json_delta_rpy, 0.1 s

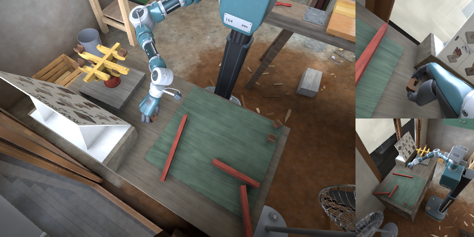R 646 -111 899, -1 -2 -100, 100 -9 0, 29, tips 15 24 124, 23 68 125, 7 69 125, -10 42 57, -22 41 52. Base. Camera 928 241 1707, -38 -27 -88, -58 82 0

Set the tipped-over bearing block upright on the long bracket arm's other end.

{"arm": {"position": {"x": -0.2, "y": 0.9, "z": 0.9}, "rotation": {"roll": -4.3, "pitch": 0.3, "yaw": -0.1}, "grip": 0.15}}
